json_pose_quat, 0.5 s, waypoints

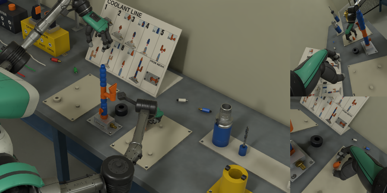R 649 94 27, -12 17 -98, 82 57 0, 38, tips 15 20 124, 24 74 125, 6 74 125, -10 40 66, -22 39 59. L 610 395 223, 0 0 -100, -58 82 0, 43, tips 15 -18 125, 24 -76 126, 6 -75 125, -10 -40 66, -22 -39 60. Camera -70 -1083 1249, 41 67 -62, 86 -50 3
{"right": {"position": [0.649, 0.094, 0.027], "rotation": [0.093, -0.460, -0.882, -0.050], "gripper": 0.038, "thumb": [0.015, 0.020, 0.124], "index": [0.024, 0.074, 0.125], "middle": [0.006, 0.074, 0.125], "ring": [-0.010, 0.040, 0.066], "little": [-0.022, 0.039, 0.059]}, "left": {"position": [0.610, 0.395, 0.223], "rotation": [0.000, -0.303, 0.953, 0.001], "gripper": 0.043, "thumb": [0.015, -0.018, 0.125], "index": [0.024, -0.076, 0.126], "middle": [0.006, -0.075, 0.125], "ring": [-0.010, -0.040, 0.066], "little": [-0.022, -0.039, 0.060]}}

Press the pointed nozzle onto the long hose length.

{"right": {"position": [0.650, 0.093, 0.025], "gripper": 0.039, "middle": [0.006, 0.073, 0.125], "ring": [-0.010, 0.041, 0.066], "little": [-0.021, 0.040, 0.059]}, "left": {"position": [0.610, 0.395, 0.216], "rotation": [0.000, -0.303, 0.953, 0.000], "thumb": [0.015, -0.018, 0.124], "index": [0.023, -0.076, 0.126]}}
